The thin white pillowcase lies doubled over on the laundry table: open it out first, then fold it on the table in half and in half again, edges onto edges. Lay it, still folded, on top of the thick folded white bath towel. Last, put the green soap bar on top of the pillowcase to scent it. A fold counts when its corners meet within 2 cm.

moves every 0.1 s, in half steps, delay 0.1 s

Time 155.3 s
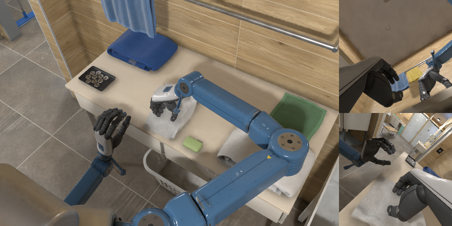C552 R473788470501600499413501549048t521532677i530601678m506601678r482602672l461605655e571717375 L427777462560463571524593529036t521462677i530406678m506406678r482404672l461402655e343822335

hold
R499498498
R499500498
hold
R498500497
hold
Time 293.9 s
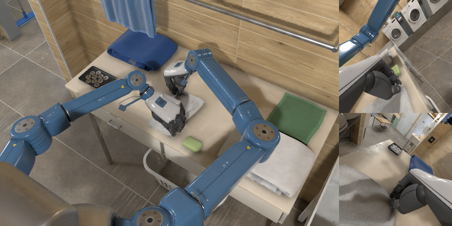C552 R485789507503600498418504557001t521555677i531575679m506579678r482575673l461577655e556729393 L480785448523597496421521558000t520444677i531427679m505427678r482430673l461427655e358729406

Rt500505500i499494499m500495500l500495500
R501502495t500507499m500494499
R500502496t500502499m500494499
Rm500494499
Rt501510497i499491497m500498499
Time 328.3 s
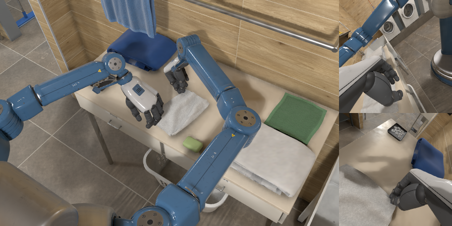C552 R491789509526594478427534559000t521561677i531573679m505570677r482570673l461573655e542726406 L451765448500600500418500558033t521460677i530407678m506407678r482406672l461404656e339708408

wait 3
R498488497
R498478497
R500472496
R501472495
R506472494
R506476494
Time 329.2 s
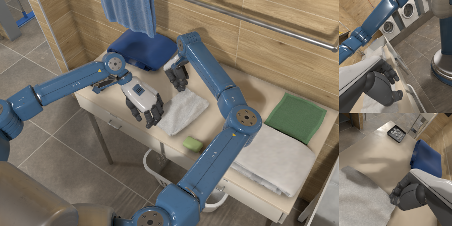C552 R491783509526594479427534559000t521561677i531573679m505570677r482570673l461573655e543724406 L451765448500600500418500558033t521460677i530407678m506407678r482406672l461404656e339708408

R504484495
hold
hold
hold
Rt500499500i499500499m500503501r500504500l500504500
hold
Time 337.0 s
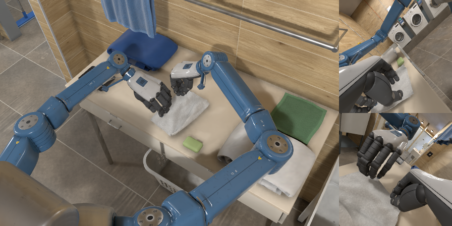C552 R490784498489599505410488542000t520560676i530575678m505573677r482573673l461577656e564732382 L463782473531595494424528558033t521460677i530407678m506407678r482406672l461404656e365725406

R495522491 L499520498503500501500
hold
L497498495
hold
R498496497
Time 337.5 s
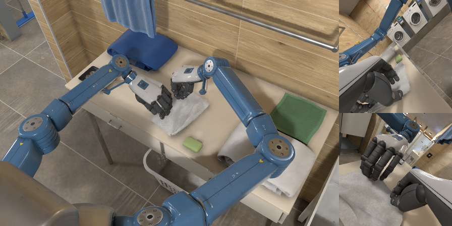C552 R490787497488599506411487543000t520560676i530575678m505573677r482573673l461577656e565733381 L463785473530595495424527559033t521460677i530407678m506407678r482406672l461404656e366727406

hold
Ri500498500 L497500495
L497502495
hold
L499500494
L499502494
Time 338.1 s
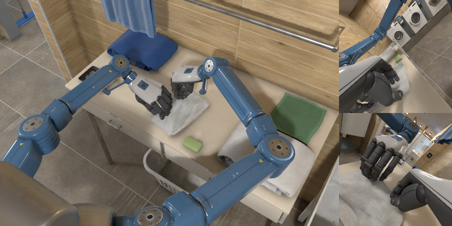C552 R490787497488599505410487543000t520560676i530575679m505573677r482573673l461577656e565733381 L463786473530595495424527558033t521460677i530407678m506407678r482406672l461404656e366727406

L497502495
L497496495
hold
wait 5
R498498497
R498500497
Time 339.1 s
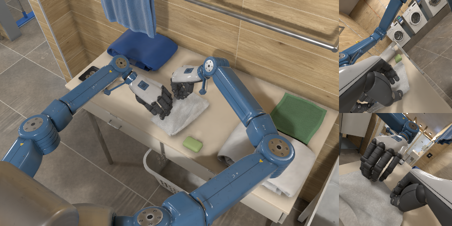C552 R490787497488599505410487543000t520560676i530575679m505573677r482573673l461577656e565733381 L463786473530595495424527558032t521460676i530407678m506407678r482406672l461404656e366727406

R499502498i500497499
R499502498
R498502497
R496502498
R499502498t501505499i499494499m501498500r500496500l500496500
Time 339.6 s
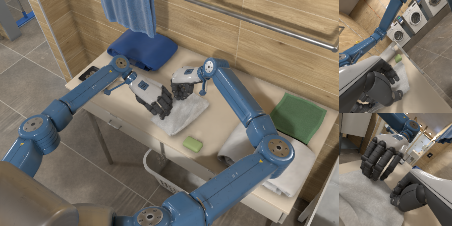C552 R490788497488599505410487543000t521560676i531575679m505573677r482573673l461577656e565734381 L463786473530595495424527558032t521460676i530407678m506407678r482406672l461404656e366727406

R499502498t501510498i499491498m501497500
R499502498t502514496i499489497m501496499
R498502497
R498496497t502514495i498489496m500497498
hold
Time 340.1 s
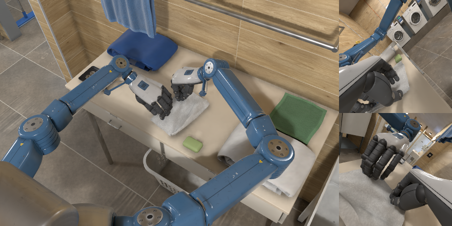C552 R490789497488599505411487543000t520560677i531573679m506571678r482570673l461573656e565734381 L463786473530595495424527558032t521460676i530407678m506407678r482406672l461404656e366727406

hold
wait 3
R500498500
R501498502
R502496503t503514496
R504496502
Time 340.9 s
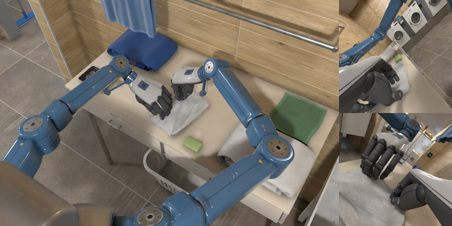C552 R490789497488599505410487543000t520561676i530573679m506572678r482570673l461573656e564734382 L463786473530595495424527558032t521460676i530407678m506407678r482406672l461404656e366727406

R504498502
hold
R500498500
hold
hold
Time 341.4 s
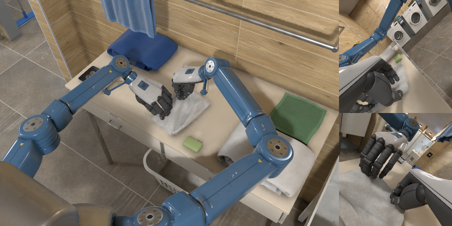C552 R491789498488599505411487543000t520561677i530573679m506572678r482570673l461573656e564735382 L463786473530595495424527558032t521460676i530407678m506407678r482406672l461404656e366727406

hold
hold
L497500495
L495502496
hold
L497502495
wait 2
L497500495t501502501
hold
Lt501503501
hold
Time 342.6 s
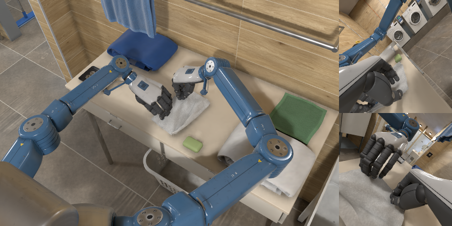C552 R491789498488599505410487543000t520561677i530573679m506572678r482570673l461573656e564735382 L463786473530595495424527559031t521459677i530407678m506407678r482406672l461404656e367727406

hold
R500498500 Lt501504501
R501498502
R500498504
R500498504
R500498504
R502498503 Lt501504500
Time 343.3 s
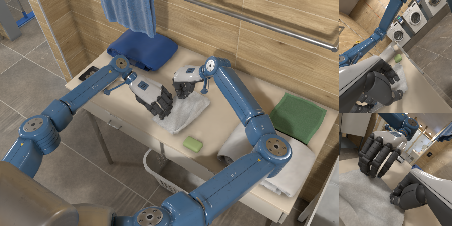C552 R492789500488599505410487543000t520561677i530574679m506572678r482570673l461573656e563735383 L463786473530595495424527559031t521459677i530407678m506407678r482406672l461404655e367727406

hold
L497500495t501505501
Lt501505501
L497500495
L497496495
L497494495
L497492495
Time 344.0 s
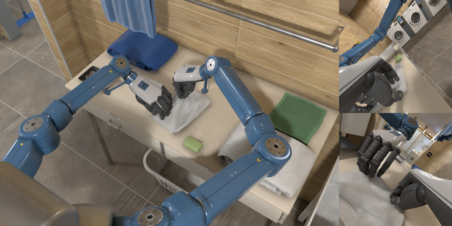C552 R492789500488599505410487543000t520561677i530574679m506572678r482570673l461573656e563735383 L463786473530595495424527559035t522463677i530407678m506407678r482406672l461404655e366727406

L500492493
L504492491t500498500
L504498491t499497500
L500504493t499497500
R497498499
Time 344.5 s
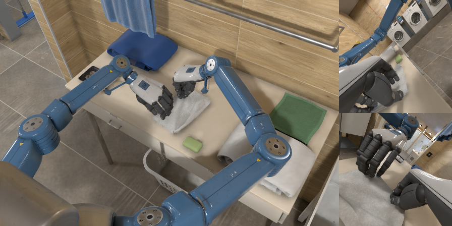C552 R492789500488599505410487543000t520561677i530574679m506572678r482570673l461573656e563735383 L464786473530595495424527558033t521461677i530407678m506407678r482406672l461404656e366727406

hold
hold
Lt500499499
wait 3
L496498493
Lt500501501
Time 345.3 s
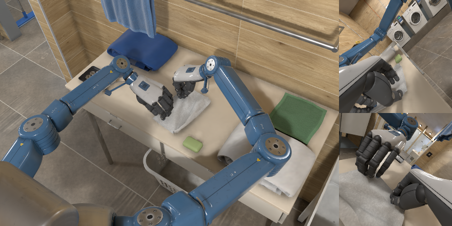C552 R492789500488599505410487543000t520561677i530573679m506572678r482570673l461573656e563735384 L464786472530595495424527558032t521460676i530407678m506407678r482406672l461404656e366727406

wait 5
L499500494
hold
Lt501501500
L498500497
hold
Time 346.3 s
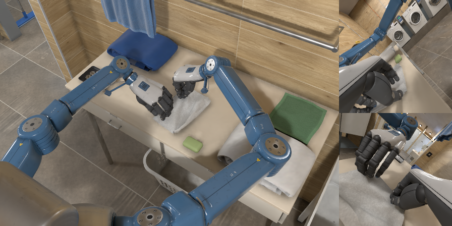C552 R492789500488599505410487543000t520561677i530573679m506572678r482570673l461573656e563735384 L464786472530595495424527559032t521460677i530407678m506407678r482406672l461404656e366727406

L497500495
Lt500501500
hold
hold
Rt502510496i500492497m500499499r500503500l500502500 L492484498t500502500
R498494497t502496499i500505500m500511501r499513501l500508500 L488464500
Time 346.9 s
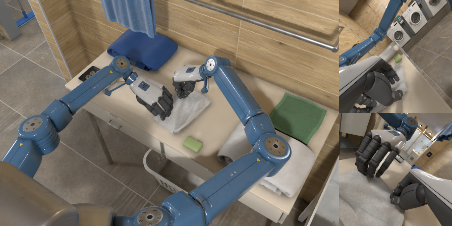C552 R492789500488599505410487543000t520561677i530573679m506572678r482570673l461573656e563735384 L464786472530595495424527559032t521460676i530407678m506407678r482406672l461404656e366727406

R500482496t501481500i501518500m500518501r500521501l499523500 L486440488502500503500t500501500
R501466495t501476500i500520499m500522500r500525501l500524500 L489430469504498507500t500499500
R511452491500504500500t500479500i499511498m500516499r501515499l500515500 L496442446506498510500
R523448484499506498500t500490500i499509499r500508499l501508499 L507460426505498513500
R546462475498514497500m500503500r500502499 L516474414505498513500
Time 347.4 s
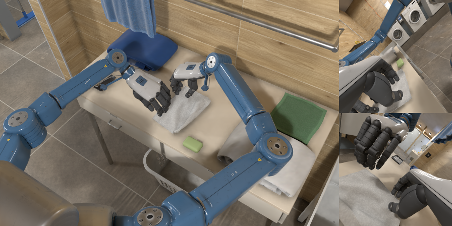C552 R494782499488599506411487544034t521538676i530591677m506596677r482596673l461598656e565732381 L462773465523597499421519558032t521460676i530407678m506407678r482406672l461404656e350717408

R563478469498522497500 L519482414504500511500
R575488465498524497500 L515488428503500510500
R575490465497524495500 L511492444502500508500
R569492468495522496500 L504494467
R562490472497520495500
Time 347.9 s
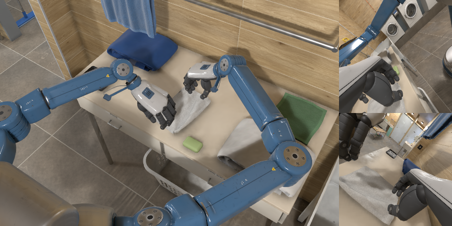C552 R512777491493600505422492562040t521536676i530597678m506597678r482598673l461601655e576725366 L466769447513599504419508558032t521460676i530407678m506407678r482406672l461404656e344710408

R551492476497518495500
R537494480498514497500
R520496486
L498496497
hold
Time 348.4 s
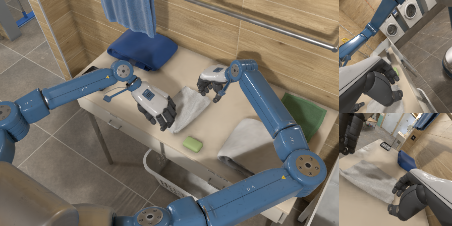C552 R523776486496600504430494571040t521536676i530597678m506597678r482598673l461601655e580722359 L466769447513599503419509558032t521460676i530407678m506407678r482406672l461404656e344711408

R497496499
hold
L498498497
L501498497
hold
